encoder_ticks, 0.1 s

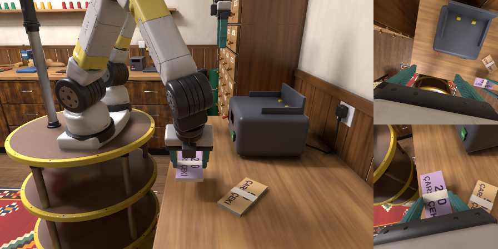R joints 18 29 -31 105 30 69 -154, 454 -365 87, -1 50 -87, 100 1 0, 69. L joints -18 18 0 76 -9 89 19, 565 54 369, 0 0 -100, 0 -100 0, 110. Camera 471 -956 439, -4 93 -38, 100 4 -1
2248,2380,1700,3247,2394,2831,299,69,1838,2252,2051,2912,1947,3061,2265,110

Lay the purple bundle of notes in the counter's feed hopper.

2198,2355,1712,3217,2389,2863,382,55,1838,2252,2051,2913,1948,3061,2265,110
